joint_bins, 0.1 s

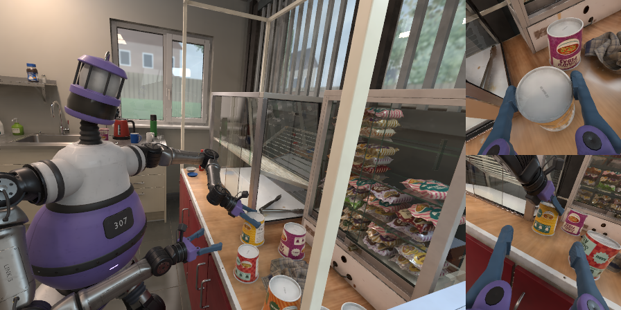R joints 31 11 -66 96 -142 11 -5, 439 178 889, 38 93 -4, 93 -38 0, 100. L joints 69 65 -89 119 11 -78 -83, 549 390 910, 77 40 -50, 46 -89 0, 91. Torso joints 206. Camera 803 -479 1427, -40 88 -25, 90 43 8

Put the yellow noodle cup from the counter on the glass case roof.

130 124 126 121 129 125 127 255 127 133 127 133 125 137 125 199 128
